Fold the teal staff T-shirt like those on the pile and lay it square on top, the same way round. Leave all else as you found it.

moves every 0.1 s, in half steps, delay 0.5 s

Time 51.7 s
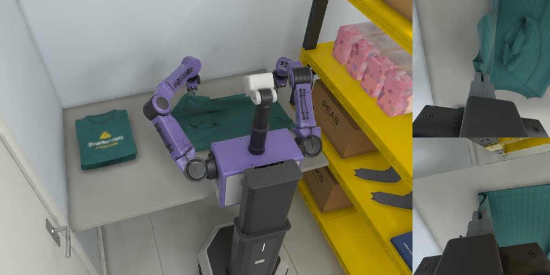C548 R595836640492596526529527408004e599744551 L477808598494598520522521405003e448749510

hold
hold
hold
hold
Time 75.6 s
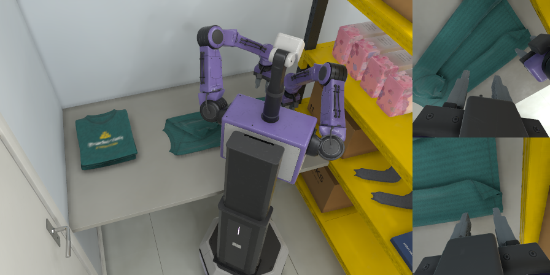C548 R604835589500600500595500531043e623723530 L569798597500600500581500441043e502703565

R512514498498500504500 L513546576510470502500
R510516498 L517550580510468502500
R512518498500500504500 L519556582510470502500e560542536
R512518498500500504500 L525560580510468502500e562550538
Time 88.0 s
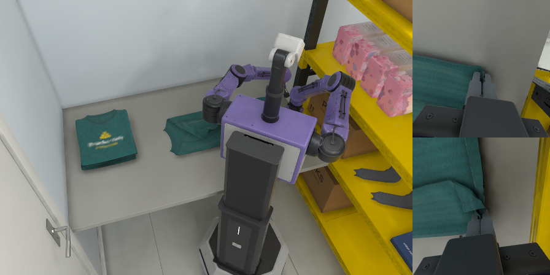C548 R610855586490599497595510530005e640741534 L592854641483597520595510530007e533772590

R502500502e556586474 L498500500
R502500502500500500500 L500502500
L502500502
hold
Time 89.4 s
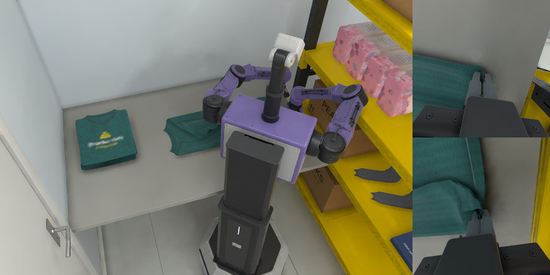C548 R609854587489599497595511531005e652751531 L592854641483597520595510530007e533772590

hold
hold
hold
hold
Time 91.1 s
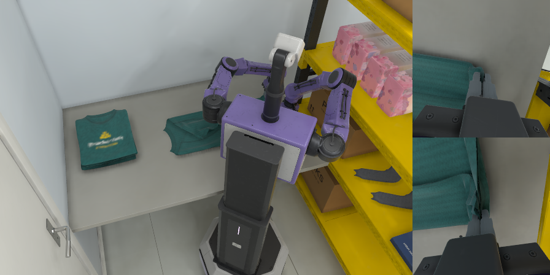C548 R600845584491600499595509531005e634731532 L583845638484596521595509530007e519761595

R480480492502500500500 L480480494500500498500e470494504
R460460486 L462460488502500498500
R442442480504500498500 L442442482
R434434476 L432434478502500498500
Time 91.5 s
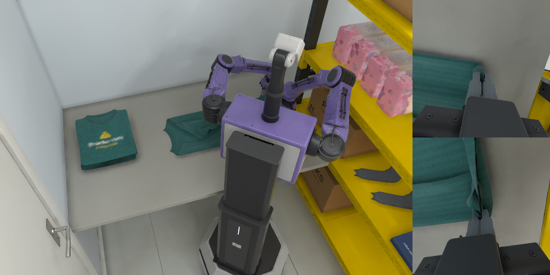C548 R598844583491600499595509531005e634730532 L581843637484596521595509530007e517760595

R428430475504500498500 L428430475502500498500
R428428475502500498500 L426426475e406458489
R426426475504500498500 L426424475502498498500
R422424475 L422422475
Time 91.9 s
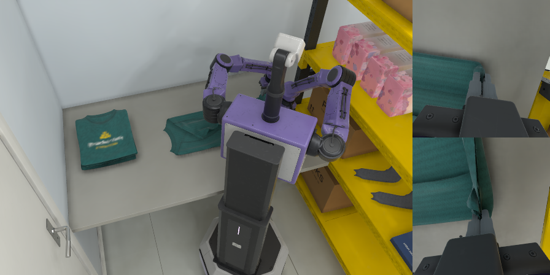C548 R595840582491600500595509531005e631727530 L578840637485597521595508530007e511758595

R420422473504500498500 L422422475502500498500
R424426473 L424424475
R446444480502500498500 L444446480
L468468488
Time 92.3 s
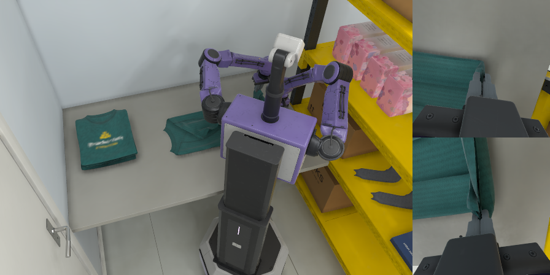C548 R584829578492600502595507531005e624718526 L566829633486596523595507530007e496750594

R488488496 Le484502494
hold
L500500500
hold
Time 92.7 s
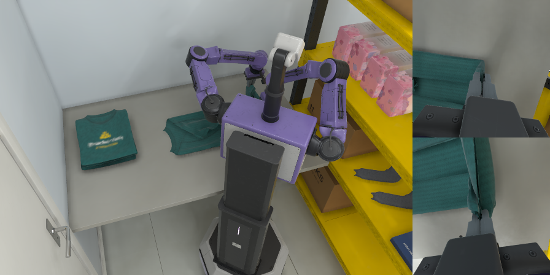C548 R571817575493600504595505531005e618711521 L554817629488596524595505530007e482745590

hold
hold
hold
R478476492 L478476492502500498500
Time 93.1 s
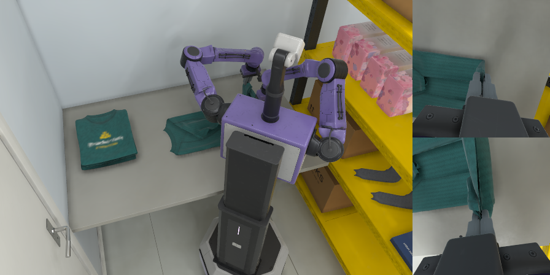C548 R569815574494600504595505531005e617711520 L552814628487596524595505530007e481745589

R454452484502500498500 L452452484
R432432476504500498500e476476476 L432432478
R426430475e484482482 L426430475502500498500
R446448480e494492490 L446448482
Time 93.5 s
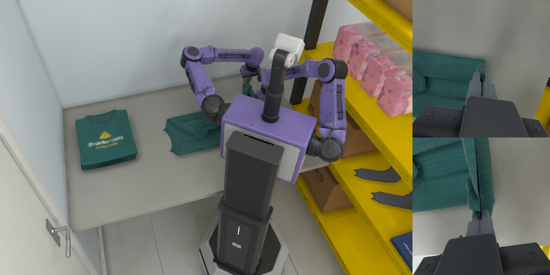C548 R569815574494600504595505531005e617711520 L552814628487596524595505530007e481746589

R472470490e498498496 L472470490
R492488498500500500500
hold
hold
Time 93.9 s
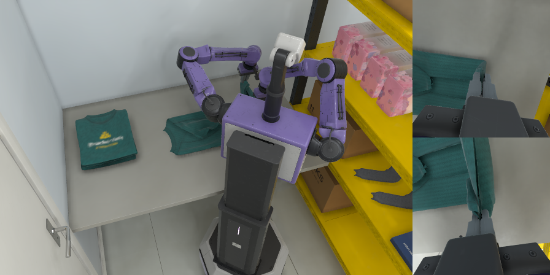C548 R562808572494600505595504531005e614708517 L545807626488596525595504530007e471744584

R498500498
hold
L500500500
hold
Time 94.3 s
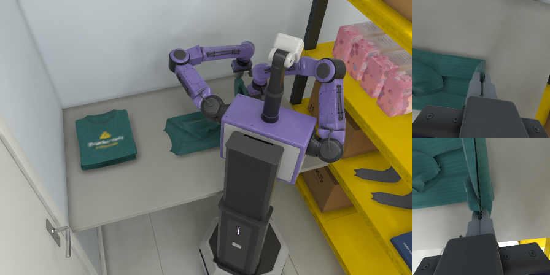C548 R557803570495600506595503531005e613707516 L540802624489596525595503530007e467744582

hold
hold
hold
hold
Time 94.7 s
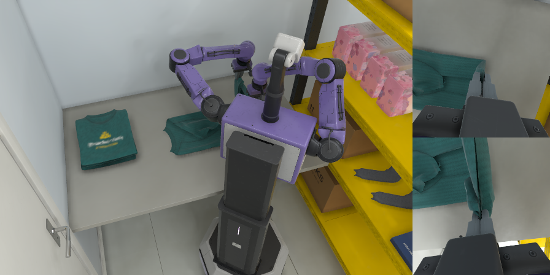C548 R557802570495600506595503531005e613707516 L540802624489596525595503530007e467744582

hold
R504500502 L504500502 B500500501
B499500503
R506500504500502500500 L506500504 B498500505
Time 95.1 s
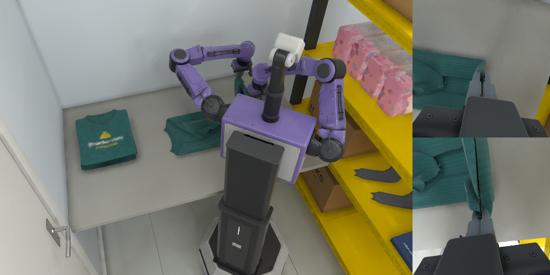C548 R557803570495600506595503531005e613707516 L540802625489596525595504530007e467744582

R506500504 L508498504 B498500508
R508498504 L514498506500502498500 B497500509
R512500508500502500500 L518500510 B496500511
R516500508500504500500 L524500512500504500500 B496500512
R520500510500506500500 L528500514502506500500 B496500514
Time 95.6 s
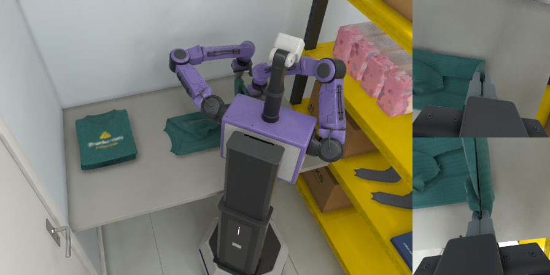C548 R557803570495600506595503531005e613707516 L539802625488596525595504531007e467744581

R524498512500506500500 L536500514502506500500 B495500516
R528500512500506500500 L540500518502506500500e534498520 B494500518
R530500512502508500500 L544498518500508500500 B494500519
R534500514502508500500 L548498520500508500500 B494500520
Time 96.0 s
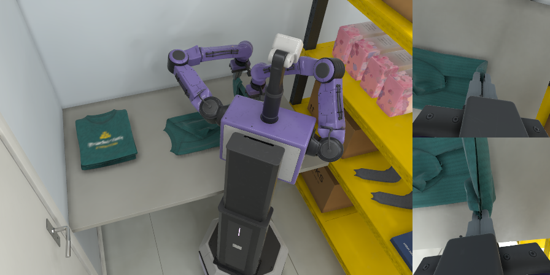C548 R555803570495600506594503533005e612707517 L536802624488596525594503533007e465743578

R536498516500510500500 L554500522500510500500 B494500521
R540498518500510500500 L560500524500510500500 B493500522
R542500518500512500500 L564500524500510498500 B493500522
R544500518500512500500 L566498526502512498500e554500526 B492500523
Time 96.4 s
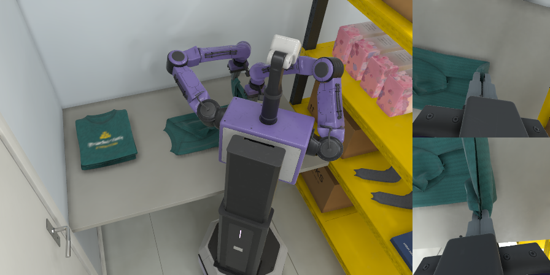C548 R553803570495600506594503534005e611707518 L534802624488596525594503534007e465742575

R546500518500512500500 L566498526502512498500e554504526 B492500524
R546500518500512500500 L568500526502512500500e556506526 B492500525
R546500520500512498500 L570500528500512500500 B492500525
R548500522500512498500e528500502 L572500529500512500500 B492500525
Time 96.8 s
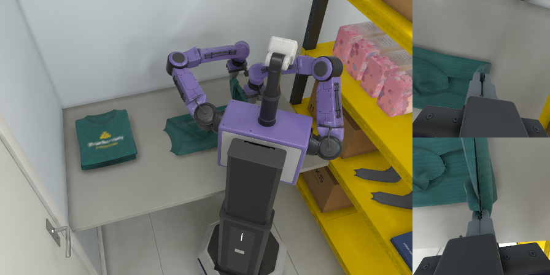C548 R552803570494600506594503535005e610707518 L533802624487596524594504535007e466741571

R550500520500512500500 L574498529500514500500 B492500525
R550500520500512500500 L576498527502514498500 B492500525
R550500520500512500500 L576500527502514498500 B492500525
R550498520500514500500 L574500527502512498500e566510522 B492500524
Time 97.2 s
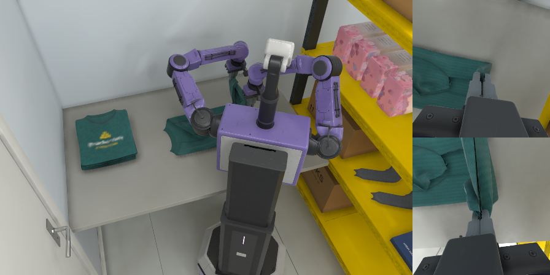C548 R551803570494600506593503536005e610706519 L531802624487596524593503536007e467741566

R550498520500514500500 L574500527500512500500e570514522 B493500524
R550498518500514500500 L574500525500512500500 B493500523
R548500518500512500500 L572500525502514500500 B493500522
R548500516500512500500 L572500523502514500500 B493500520
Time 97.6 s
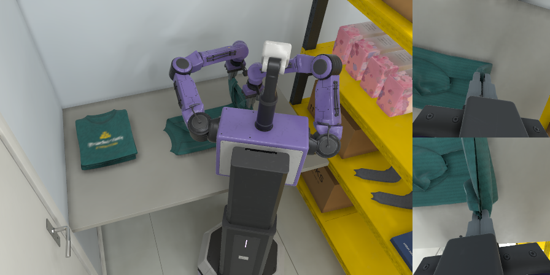C548 R551803570494600506593503536005e610706521 L531802624487596524593503535007e470742561

R546500514500512498500 L568498524502512500500 B494500519
R544500514500512498500 L566498522502510500500 B494500518
R542500514500510500500 L560500522500510500500e560516510 B494500517
R538500514500510500500 L556500520500510500500e558518510 B495500516
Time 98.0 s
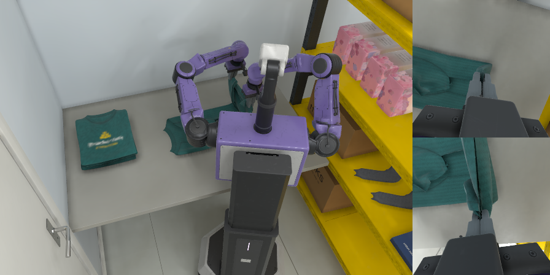C548 R551803570494600506593503536005e610705521 L531802624487596524593504536007e475744556

R536500512500508500500 L552500518500510498500 B496500514
R532500510500508500500 L550500516502510498500 B496500512
R530500508500508500500 L546500514502508500500 B497500510
R528500506500508500500 L542498510502508500500 B497500509
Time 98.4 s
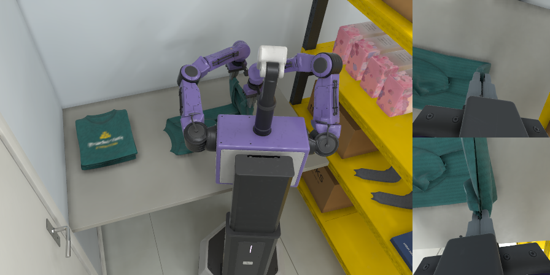C548 R552803570495600506594503535005e610705521 L533802624487596524594504535007e479745553

R524500506 L536500508 B498500507
R520500504500506500500 L532500508500504500500 B498500505
R516500502 L526500506500504500500
R514500502 L522500504
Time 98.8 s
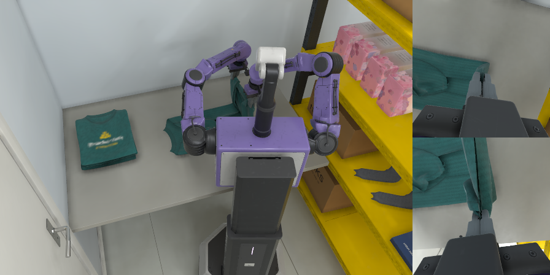C548 R554803571495600506594503534005e611704521 L535802625488596525594503533007e485747549

R512498500500502500500 L516498502502504500500
R510498500500502500500 L514500500
hold
L502500500
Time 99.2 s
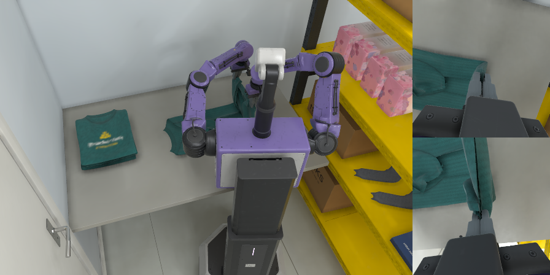C548 R555803571495600506595503532005e612703520 L537802625488596525595503532007e490748547

hold
hold
L500500500
hold
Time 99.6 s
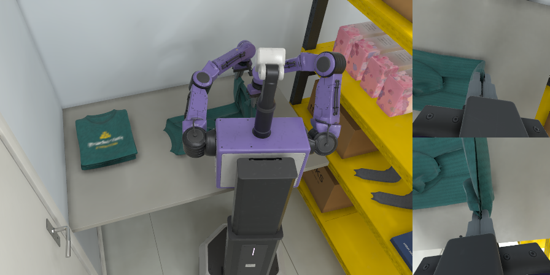C548 R557803571495600506595503531005e613703520 L540802625489596526595503530007e492748547

R498498498 L500498498
R484480494502500500500 L484480492
R466460486 L466460486502500498500
R450442480504502498500 L450442482
R442436476504502496500 L444434478502500496500
R440432476506502496500 L442432476502500496500e428464485
R442432476 L442432476
R434434476 L434434476502502498500
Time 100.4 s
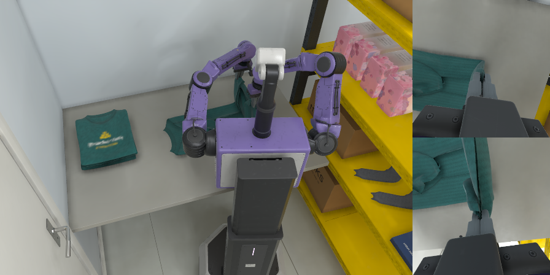C548 R556801570495600506595503531005e612702519 L539801625489596526595503530007e489747547

R424440473502500500500 L424440475
R416462471 L414458473e418480471
R412484471 L412482471e418494471
R432500478 L434496478
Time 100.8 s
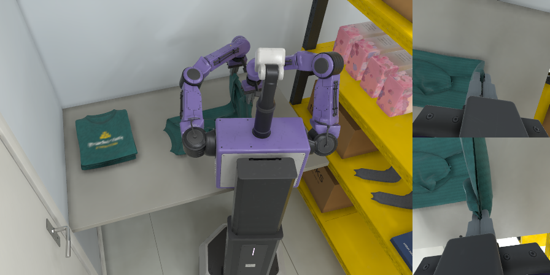C548 R547791567496600509595501530005e607699514 L530791622491596527595501530007e477740545

R460504488 L462502488
hold
hold
hold
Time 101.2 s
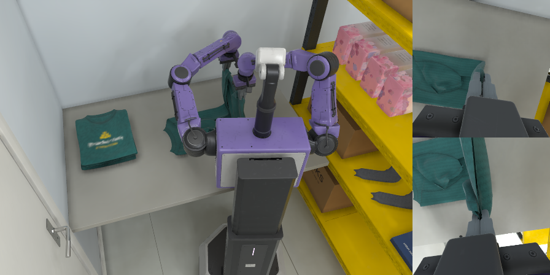C548 R536783563497599510595500530005e599698511 L519783618491595529596500529007e465737540

hold
hold
hold
L500500500
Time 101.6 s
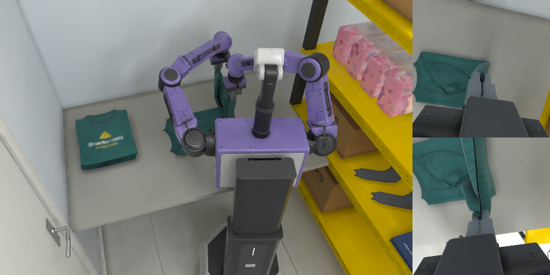C548 R529783561497599510595500530005e596699511 L512783616492596528596500529007e460737539

L500498500
hold
hold
L498500500
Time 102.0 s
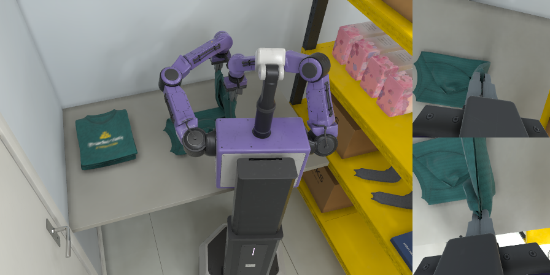C548 R529783561497599510595500530005e596699511 L512783616491596528596500529007e460737539

hold
hold
hold
hold
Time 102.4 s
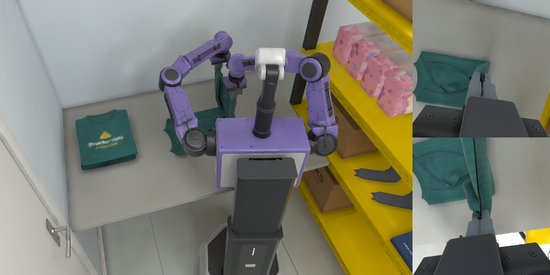C548 R529783561496599510595500530005e596699511 L512783616491596528596500529007e460737539

Re518508522
Re536520548
Re552534570
R502500500e557546580
Re557556582
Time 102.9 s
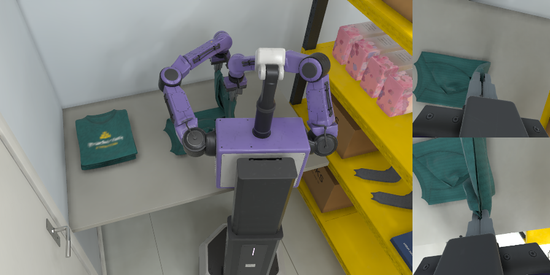C548 R529783561497599510595500530005e596699511 L512783616491596528596500529007e460737538

Re551566582
Re545574580
R498502500e535578574 L498500498
R484516496502500496500e500564556 L482516494500498496500
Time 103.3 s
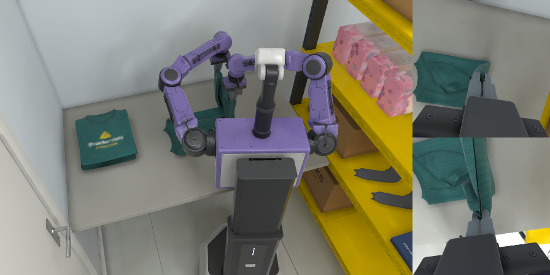C548 R529783561497599510595500530005e602703519 L512783616491596528596500529007e460737538

R464536490504500492500e460542532 L464536488502498490500
R448550484506500488500e428524515 L446550482502500486500
R438554480506500486500e416518503 L438554480502500484500
R442552480506500486500e418516499 L440552480502500486500
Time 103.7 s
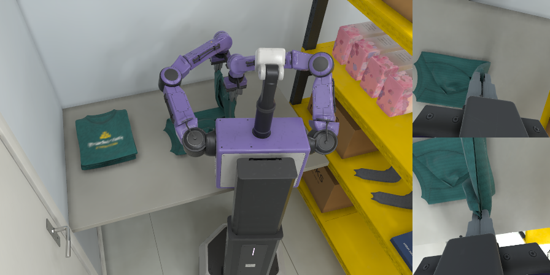C548 R529783561497599510595500530005e610714532 L512783616491596528596500529007e460737538

R450548482506500488500e424518495 L450548482502500486500
R460540486506500490500e438522498 L462542486502500490500
R468534488e450522500 L468534488502500492500
R478522492504500496500e468518502 L478522492502500494500
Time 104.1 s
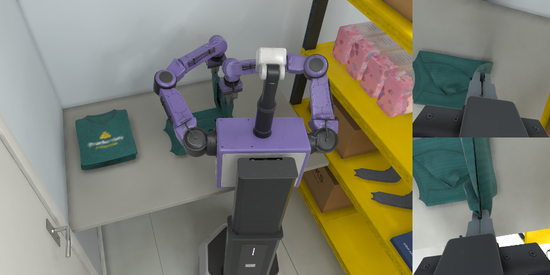C548 R522790559502599512595494530005e602720536 L505789614497596529595494529007e451741535

R488512496 L486512494500500496500
hold
R500500498500500500500
hold
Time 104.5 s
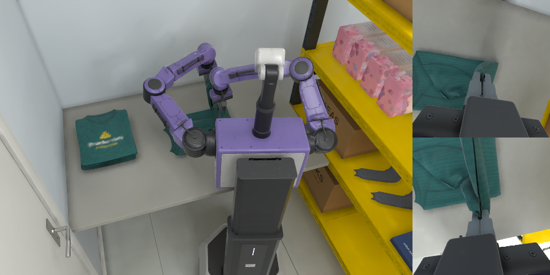C548 R515796557508599515595488530005e591723536 L498796612503595530595488529007e442746531

hold
hold
hold
R500500500
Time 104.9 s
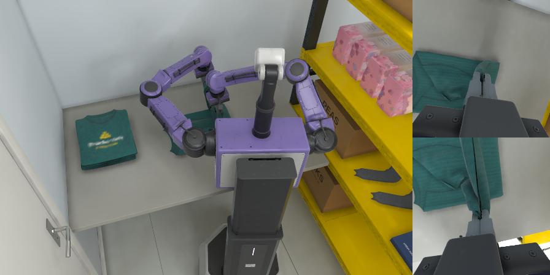C548 R513798556509598516595486530005e589724536 L496798611505595530595486529006e440747529

R502500500 L502500500
L504500500 B500500502
R504500500 L504500500 B501500504
R504500498500502500500 L506500500 B501500505
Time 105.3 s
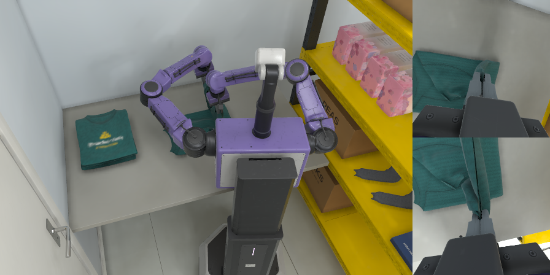C548 R513798556509598516595486530005e589724536 L496798611505595530595486529006e440747530

R506500498 L508500500500502500500 B502500507
R508500498 L512500500 B502500508
R510500498500502500500 L516498498500504500500 B503500510
R514500498500504500500 L520498500500504500500 B503500511
R516500498500506500500 L524498500500504500500 B503500513
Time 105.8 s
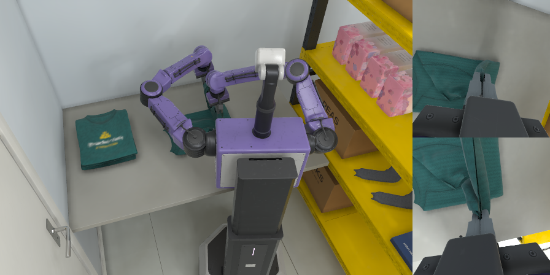C548 R513798556509598516594486530005e589724537 L496798611504595530594486530006e440747529

R518498498500506500500 L528500502500506500500 B503500513
R520498496500506500500 L534500502500506500500 B503500515
R524498498500506500500 L538500502500508500500 B504500516
R526500498500508500500 L540500502500508500500e516506516 B505500518
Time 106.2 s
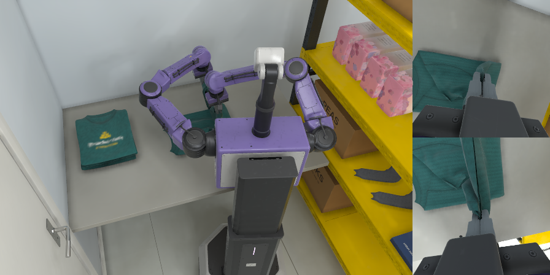C548 R512798556509598516594486531005e588723539 L494798610504595530594486531006e439746528

R528500498500508500500 L544500504502508500500e518506518 B505500518
R530500500500510500500 L546500504502508498500 B505500520
R534500498500510498500 L552500504502510498500 B505500521
R536500498500510498500e526492504 L554498504500510500500 B505500522
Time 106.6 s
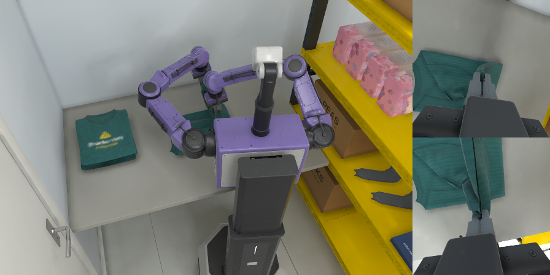C548 R511798555509598516594486532005e587722541 L492798610504595530594486532006e439746527

R538500498500510498500 L558500506500510500500 B505500522
R538500500500512500500 L560500508500510500500 B506500523
R540500500500512500500 L564500508500512500500 B506500523
R542500500500512500500 L564500508500512500500e532502526 B506500524
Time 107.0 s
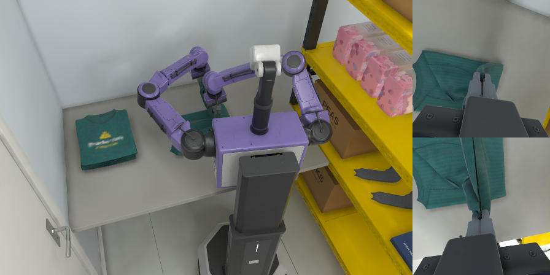C548 R510798555508598516593487533005e585720546 L490798609503595531593486533006e438746525

R544498500500512500500 L566498508500512500500 B506500525
R544498498500512500500 L566498508500512498500 B506500525
R544498500500514500500 L570498508500514498500 B506500525
R546500500500514500500e534490502 L570500510502514500500 B506500525
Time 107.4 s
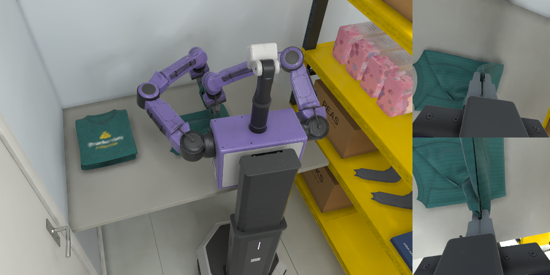C548 R509798555509598516593486534005e584719550 L489798609503595530593486534006e438745524

R546500500500514498500 L572500509502514500500 B507500526
R546500502500514498500 L572500509502514500500e538506532 B507500526
R546500502500512498500 L572500509500514500500 B506500525
R546500502500514500500 L572500509500514500500 B506500525
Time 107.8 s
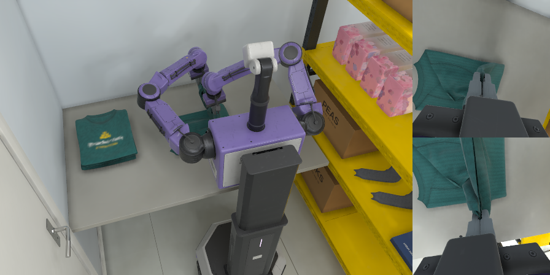C548 R509798555508598516593487534005e583716555 L489798608503595530593486534006e439745523

R548500500500514500500 L574498509500514500500 B506500525
R546498500500514500500 L572498509500512500500 B506500524
R546500502500514500500e538494504 L570500510500512500500e538504528 B506500523
R544500502500512500500 L570500510500512498500 B506500523
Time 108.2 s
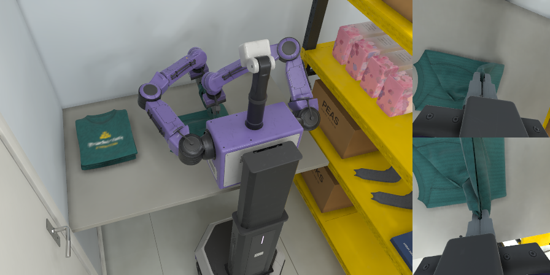C548 R509798555508598517593486534005e581714562 L489798608503595531593486534006e440745522

R544500502500512500500 L568500510500514498500 B506500523
R542500502500512498500 L566500510502514498500 B505500522
R540500500500512498500 L564500510502512500500 B505500521
R540498500500512498500 L562498510502512500500 B505500520
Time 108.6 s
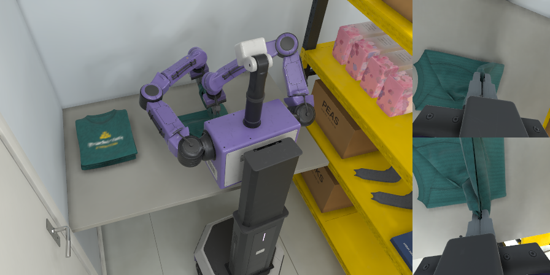C548 R509798555508598517593486534005e580712566 L489798608503595530593486534006e442745522

R540500500500512500500 L560498510500512500500e536504524 B505500518
R538500502498512500500 L558500510500512500500e534510524 B504500517
R536500502498512500500 L556500510500510500500 B504500516
R532500502500510500500 L552500508500510500500 B504500516
